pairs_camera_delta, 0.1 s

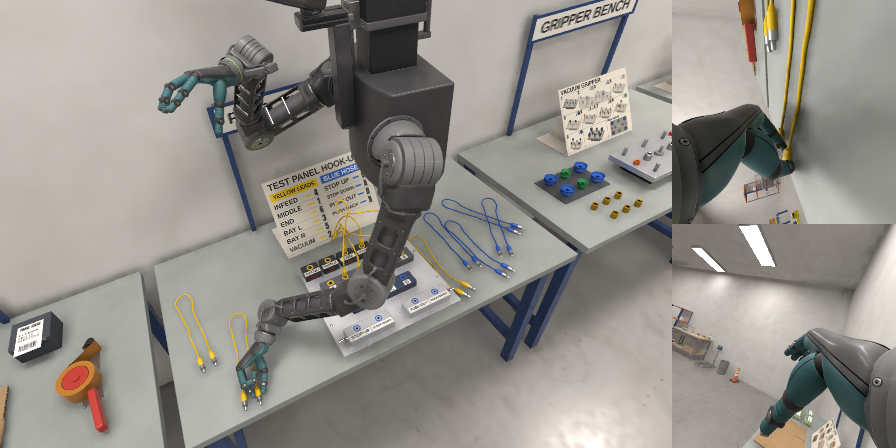R -290 -218 822, -24 97 -6, -59 -19 -78, 96, tips 15 -12 123, 21 106 124, 4 106 125, -13 107 122. L -224 477 1134, 31 94 -18, 95 -28 17, 4, tips 15 -32 125, 16 -60 126, 6 -43 74, -10 -41 66. Base. Camera 1109, -9 -73 -68

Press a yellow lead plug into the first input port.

R: position x=+0 y=+0 z=+0 | L: position x=+0 y=+0 z=+0 grip=-4 thumb thumb_x=+0 thumb_y=-3 thumb_z=+0 index index_x=+0 index_y=+5 index_z=-2 middle middle_x=+0 middle_y=+0 middle_z=+0 ring ring_x=+0 ring_y=+0 ring_z=+0
